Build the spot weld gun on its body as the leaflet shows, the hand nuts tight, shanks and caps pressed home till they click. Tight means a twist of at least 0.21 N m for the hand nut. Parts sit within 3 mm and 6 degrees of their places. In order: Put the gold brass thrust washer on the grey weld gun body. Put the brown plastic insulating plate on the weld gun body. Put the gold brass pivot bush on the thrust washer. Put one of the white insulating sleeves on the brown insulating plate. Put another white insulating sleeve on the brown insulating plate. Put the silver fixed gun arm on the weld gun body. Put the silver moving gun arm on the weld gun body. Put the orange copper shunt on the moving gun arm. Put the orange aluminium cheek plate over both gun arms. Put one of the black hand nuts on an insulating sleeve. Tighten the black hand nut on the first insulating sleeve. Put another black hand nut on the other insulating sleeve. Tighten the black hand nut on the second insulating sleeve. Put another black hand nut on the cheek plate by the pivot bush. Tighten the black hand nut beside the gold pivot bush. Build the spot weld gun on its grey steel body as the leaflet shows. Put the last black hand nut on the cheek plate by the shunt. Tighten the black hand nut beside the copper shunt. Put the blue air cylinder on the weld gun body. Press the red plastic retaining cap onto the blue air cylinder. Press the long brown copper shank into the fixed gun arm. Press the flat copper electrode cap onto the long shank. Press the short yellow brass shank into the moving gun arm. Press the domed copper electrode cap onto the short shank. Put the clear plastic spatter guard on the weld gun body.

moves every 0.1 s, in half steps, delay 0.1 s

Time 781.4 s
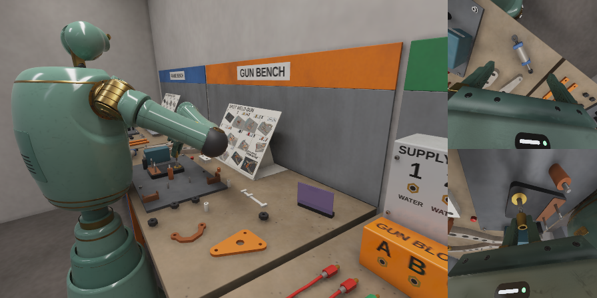C518 R436588518461589524448500415018e486553438 L357565581499600501426499567110e286516590

R500510500
R500510500
R500510500
R500510500502500500500
R500510498
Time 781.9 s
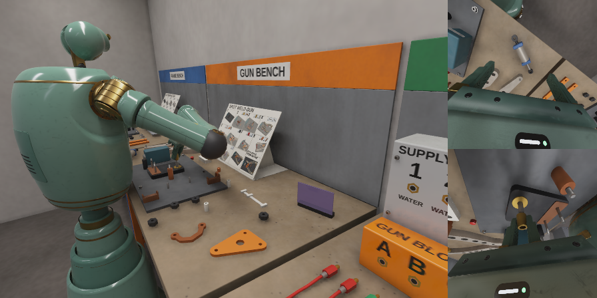C518 R437591518460588525448500415018e485555437 L357565581499600501426499567110e286516590

R500510498
R498508500
R498510500
R500510500
R500510500
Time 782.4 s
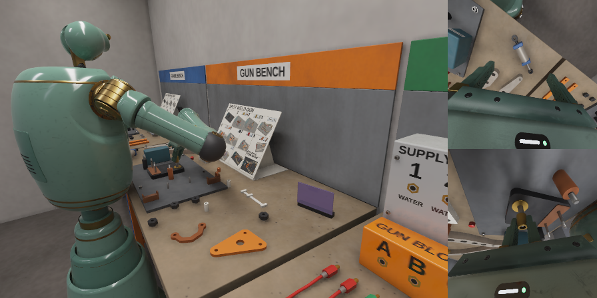C518 R436594518460588525448501415018e484556436 L357565581499600501426499567110e286516590

R500510500
R500510500
R500510500
R500510500
R500510498
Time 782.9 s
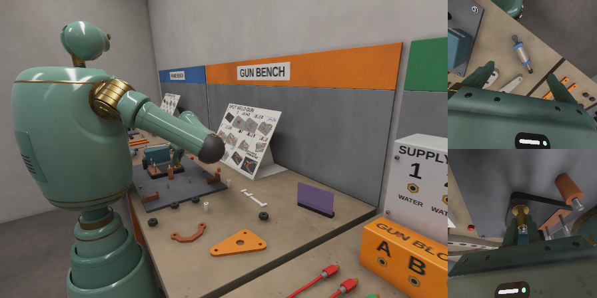C518 R436597518460588525448501415018e483557436 L357565581499600501426499567110e286516590

R500510498
R500510498
R500508500
hold
hold
R500500500
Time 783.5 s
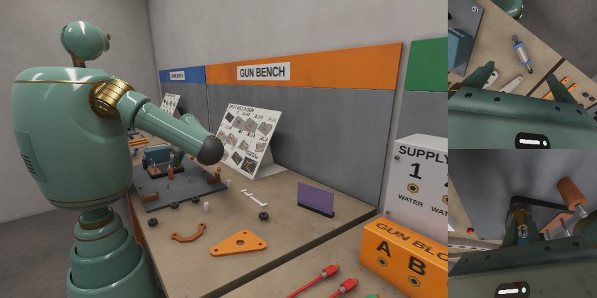C518 R437599518460588525448501415018e483558435 L357565581499600501426499567110e286516590

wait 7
R500500500500500500515
R500500500500500500512
hold
hold
hold
hold
R505480495
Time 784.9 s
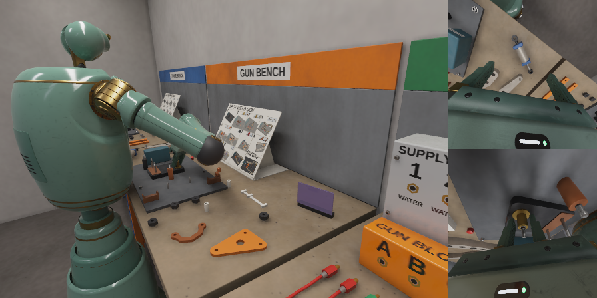C518 R437599518460588525448500415030e483558435 L357565581499600501426499567110e286516590

R511460492
R518448489
R516444488
R507444493
R498452500
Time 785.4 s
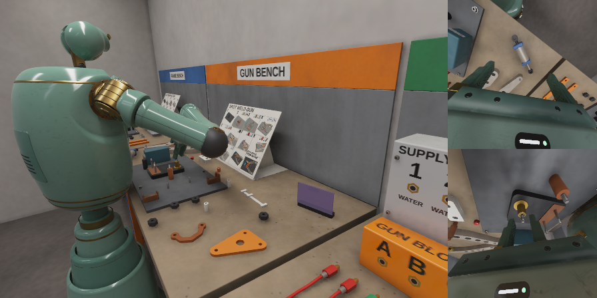C518 R440586516460588525448501415030e487550434 L357565581499600501426499567110e286516590

R496472501
hold
hold
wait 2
B500500499
B498501491
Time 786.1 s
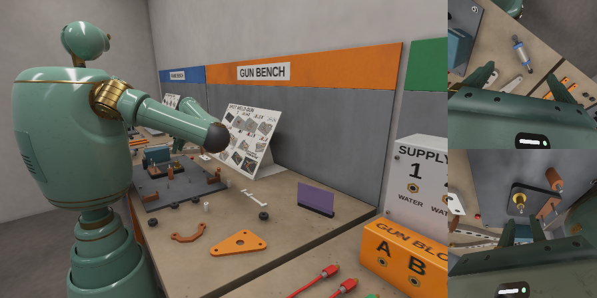C518 R439583516460588525448500415030e488549435 L357565581499600501426499567110e286516590

B494502475
B490504459
B487505446
B485506437
B485506433
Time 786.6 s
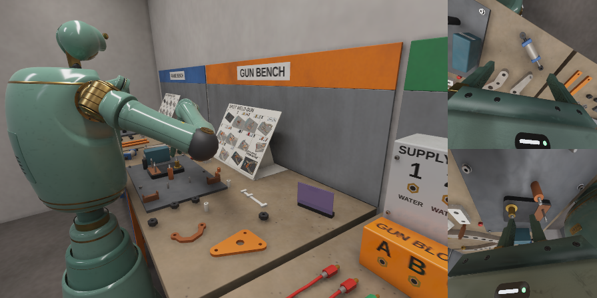C518 R440583500465588531435500424030e475549413 L370565577499600501437499578110e301516598

B485506436
B486505443
B489504455
B493502471
B497501487
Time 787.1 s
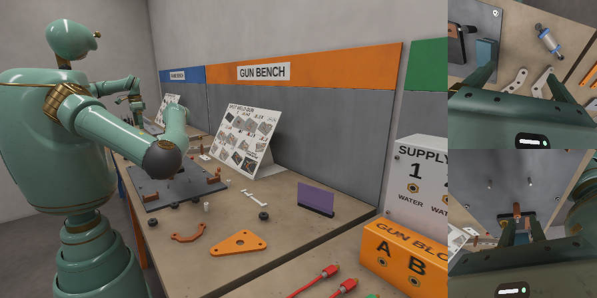C518 R438583482471588537422501437030e456549390 L383564571499600501453499588110e319516604

hold
hold
hold
hold
hold
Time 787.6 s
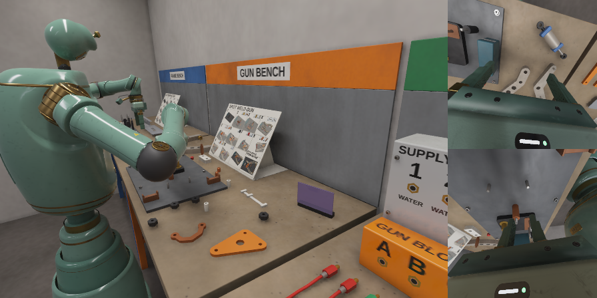C518 R438583481471588537422501438030e456549389 L383564571499600501453499588110e320516604

R503500496500500500510
R518500476496502499500
R536502453492504497500
R556508430485510492500
R567512411476514488500
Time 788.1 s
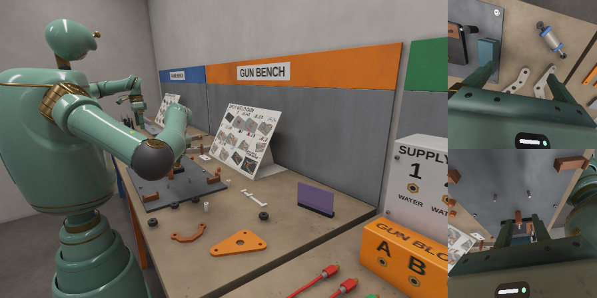C518 R446584472475591533419499441040e454544382 L383565571499600501453499588110e320516604

R571512406472518487500
R573512406470518485500
R575512409470518485500
R575514411472520483500
R572522414474518484500
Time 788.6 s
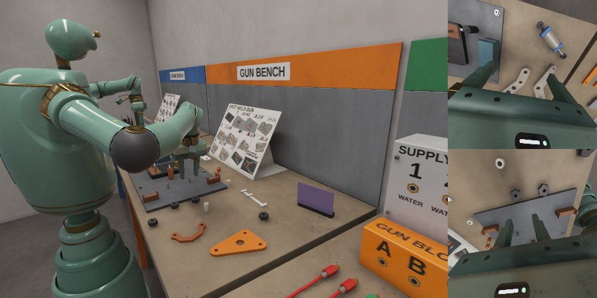C518 R466587448492599511410497456040e450534371 L383565571499600501453499588110e320516604

R567528419476516484500
R548534439483510489500
R526538464493506495500
R511538483
R503534494
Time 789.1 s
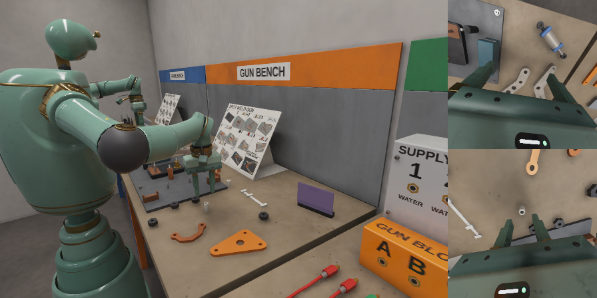C518 R477595435499600500407499464040e447533368 L383565571499600501453499588110e320516604

R500522500
hold
hold
hold
hold
R498514498500498498500
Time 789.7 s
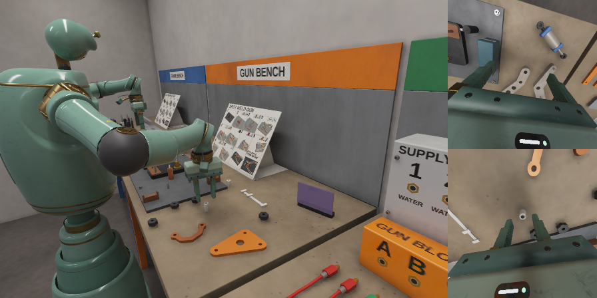C518 R477599434500600500407500464040e447535368 L383565571499600501453499588110e320516604

R499528496
R498534498
R498532500
R498524500
R498514500
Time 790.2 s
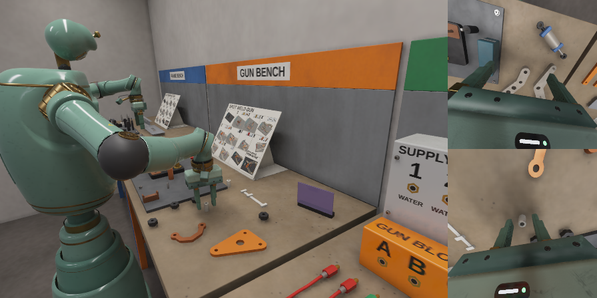C518 R477607434500600500407500463040e446537369 L384565571499600501453499588110e320516604

R498506500
hold
hold
R500500500500500500460
hold
hold
